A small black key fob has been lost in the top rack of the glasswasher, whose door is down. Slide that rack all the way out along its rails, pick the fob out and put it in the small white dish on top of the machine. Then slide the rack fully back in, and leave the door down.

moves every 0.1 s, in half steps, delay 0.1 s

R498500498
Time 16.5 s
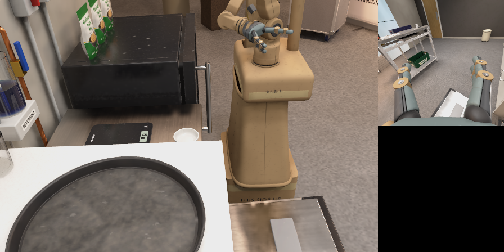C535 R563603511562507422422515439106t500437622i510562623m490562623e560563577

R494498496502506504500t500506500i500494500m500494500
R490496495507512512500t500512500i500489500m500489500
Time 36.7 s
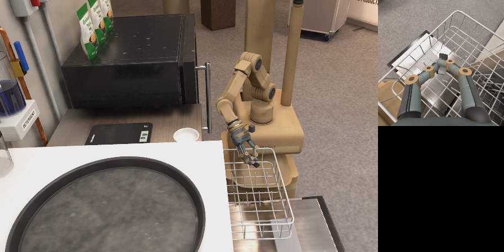C535 R547708489542567439423490436002t500491621i510500620m490515624e552644560

hold
hold
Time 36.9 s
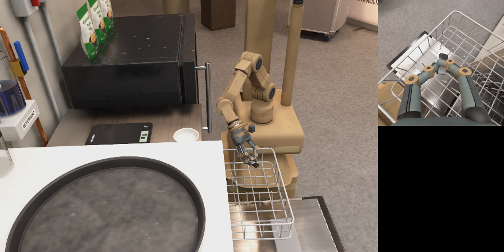C535 R547708488541567438423490437002t500490621i510500620m490515624e552644560

R500496500
R500488500e500490500
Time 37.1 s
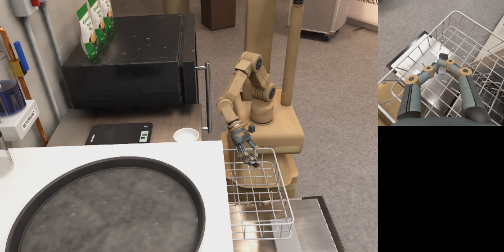C535 R547708488541567438423490437002t500490621i510500620m490515624e552644560

R498478500e498478498
R498468500e498466498
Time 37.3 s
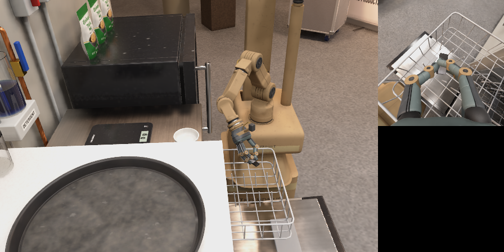C535 R547706488541567438423490437002t500490621i510500620m490515624e552643560

R500458498e500460500
R500448498e502456502
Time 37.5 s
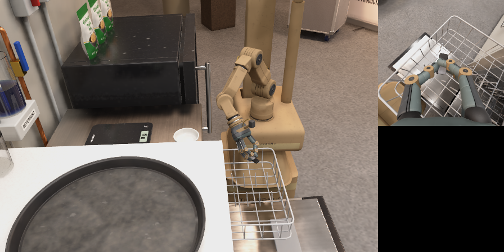C535 R547700488541567438423490437002t500490621i510500620m490515624e552637560

R500450500e502456502
R498458500e500458500
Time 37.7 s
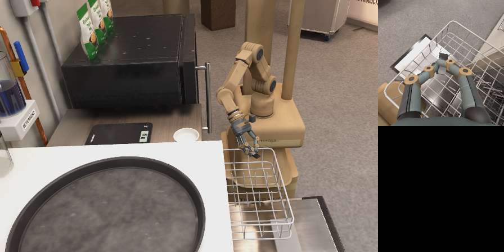C535 R547696488541567438423490437002t500490621i510500620m490515624e552634560

R498462500e498460498
R498460498e498460500
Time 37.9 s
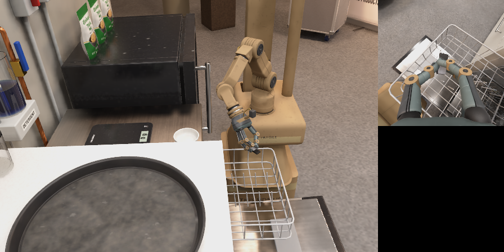C535 R547690488541567438423490437002t500490621i510500620m490515624e552627560

R500458498e500460500
R500462500e500460500
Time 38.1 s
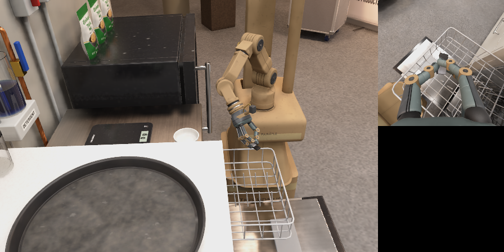C535 R547687488541567438423490437002t500490621i510500620m490515624e552625560

R500464500e498460500
R498458500e500460500
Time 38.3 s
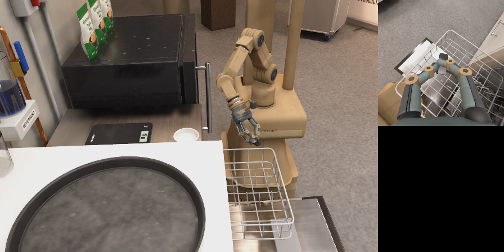C535 R547681488541567438423490437002t500490621i510500620m490515624e552618560

R500458500e500460500
R500462498e498460498
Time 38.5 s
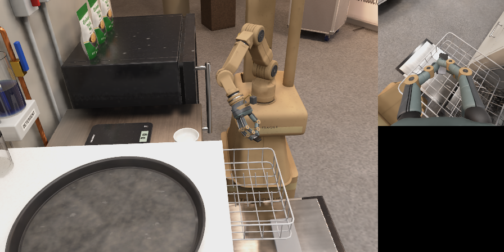C535 R547677488541567438423490437002t500490621i510500620m490515624e552616560

R500462498e498460498
R498460500e498460500
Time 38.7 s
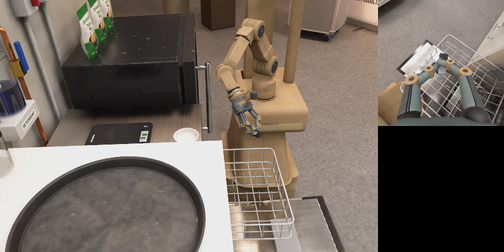C535 R547672488541567438423490437002t500490621i510500620m490515624e552609560

R498460500e500460500
R500466500e498462498
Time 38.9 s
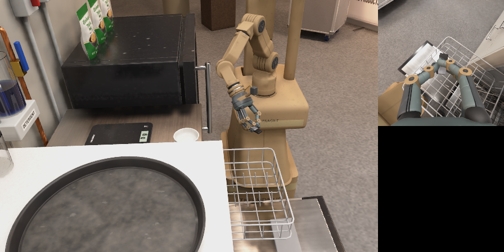C535 R547669488541567438423490437002t500490621i510500620m490515624e552607560

R500476500e496466496
R498488498e496482496
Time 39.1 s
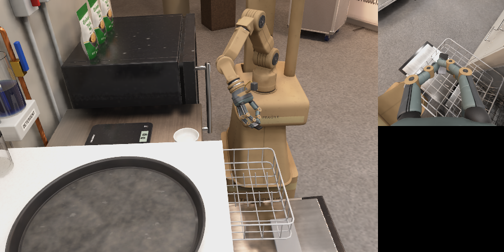C535 R547665488541567438423489437002t500490621i510500620m490515624e552601560

hold
hold
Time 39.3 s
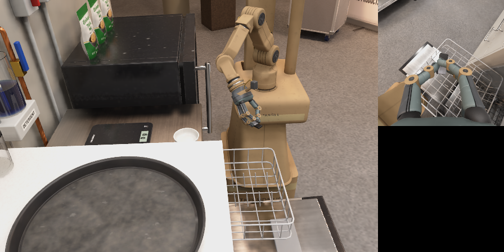C535 R547665488541567438423490437002t500490621i510500620m490515624e552600560

R500498500
hold
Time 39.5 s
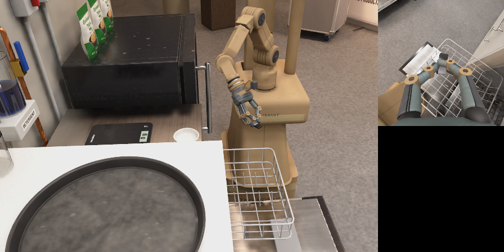C535 R547664488541567438423489437002t500490621i510500620m490515624e552600560

Rt500506498m500485494
R488494495500510498500
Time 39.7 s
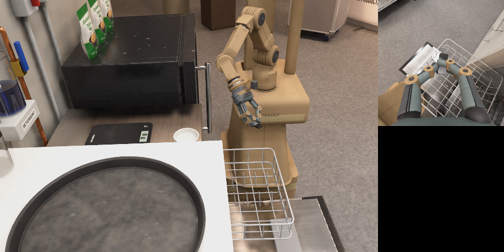C535 R547664488541567438423489437002t500490621i510500620m490515624e552600560

R467484490502522500500
R445474484504538502500
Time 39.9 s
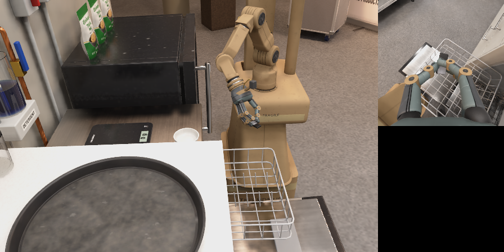C535 R545663488538567436420490441003t500490622i510500620m490514624e552600560

R426468477504550502500
R414466474504558502500t500509496i500498499m500485494
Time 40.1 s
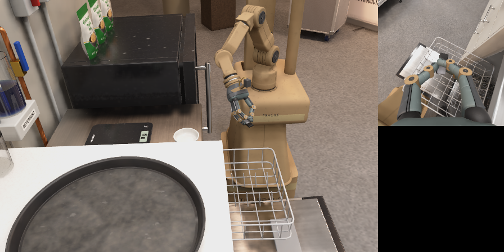C535 R538660486527569432411491455003t500489622i510500620m490514624e552599561

R408470470504562502500t500511495i500497499m500484493
R402474469504560502500t500512494i500496498m500483493
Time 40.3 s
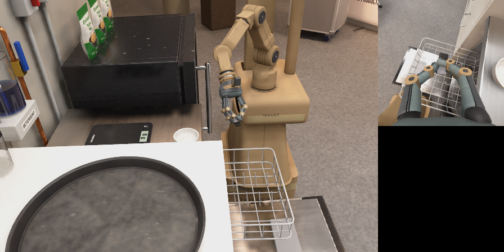C535 R528657483512570430404491475003t500489622i510500620m490514624e553599562

R394478467504554502500
R389486465502548502500t500513494i500496498m500482492
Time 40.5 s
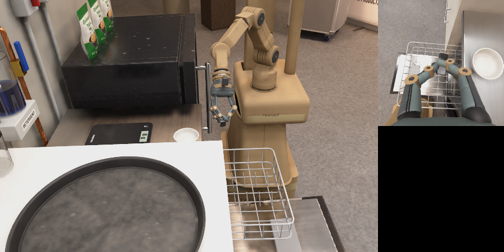C535 R513654479493572431400491501002t500490621i510499620m490514624e550602558

R389492465502546502500
R402496471502542502500
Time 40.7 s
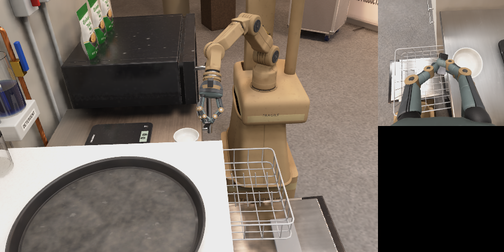C535 R504653476485572433401491513002t500490621i510499620m490514623e548605556

R424500477502532502500
R449500483502522502500
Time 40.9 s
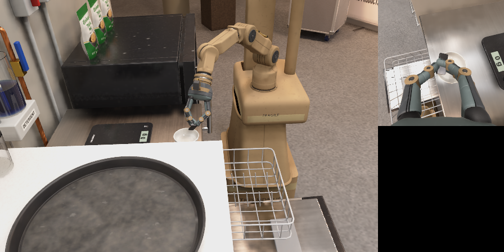C535 R492653473474573437405491529002t500490621i510499620m490514623e541615549

R467500490500514502500
R483500493
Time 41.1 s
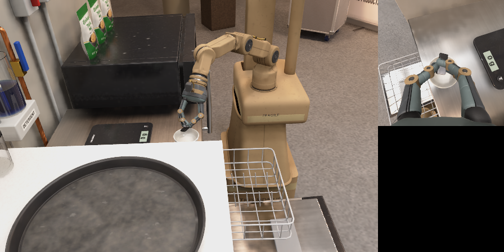C535 R489653472471574439406491534002t500490621i510499620m490514623e539621546

Rt500508497i500500501m500485494
R498500498500502502500i500500501
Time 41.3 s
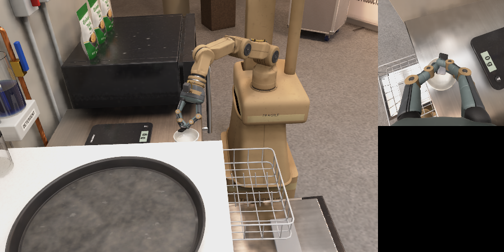C535 R488653471470573439407490535002t500490622i510499620m490514624e539622546

Ri500500499
Ri500499499
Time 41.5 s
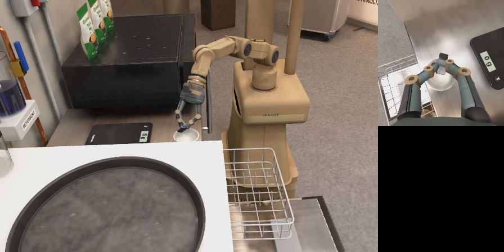C535 R488653471469573439407490535003t500489622i510499621m490514624e539622546

hold
R502512502502500498500
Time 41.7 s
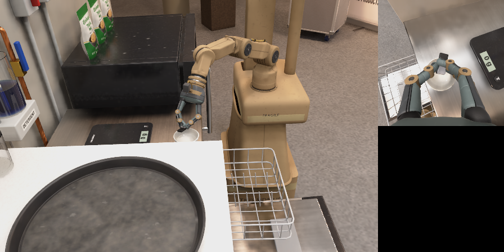C535 R488653471469573439407490535003t500489622i510499620m490514624e539622546

R505532508508500497500
R505542508510500497500
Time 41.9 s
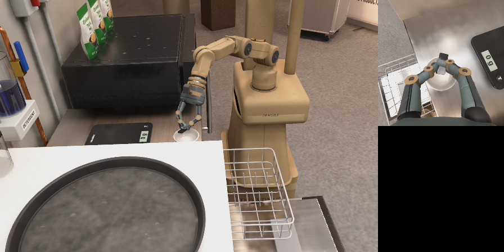C535 R488655472470574440407490535003t500489622i510499620m490514624e539622546

R502540506510500495500
R502534504508500495500
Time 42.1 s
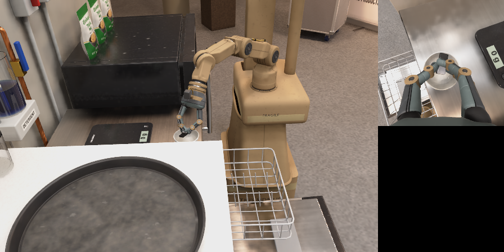C535 R489661473471578444407490535003t500489622i510499620m490514624e539623545

R500528502508500497500
R500524500
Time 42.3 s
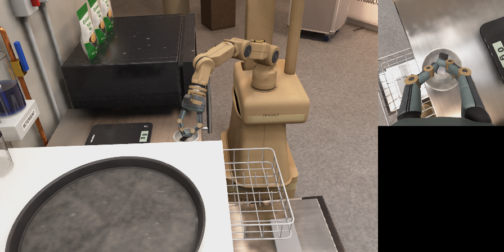C535 R489663473472579446407490534003t500489622i510499620m490514624e539623545

R500520500
R500512500
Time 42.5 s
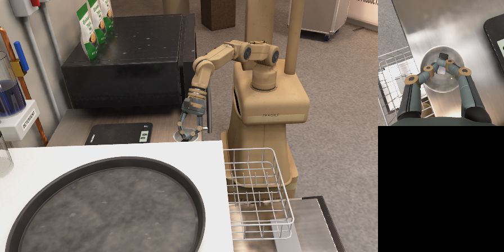C535 R489666473472580447407490534003t500489622i510499620m490514624e538625544

hold
R500502500
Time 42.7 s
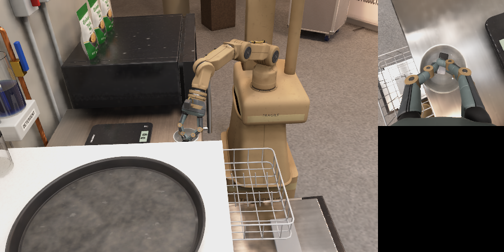C535 R489667473472580447407490534003t500489622i510499620m490514623e538625544

Rt500510496
Rt500508497m500486495
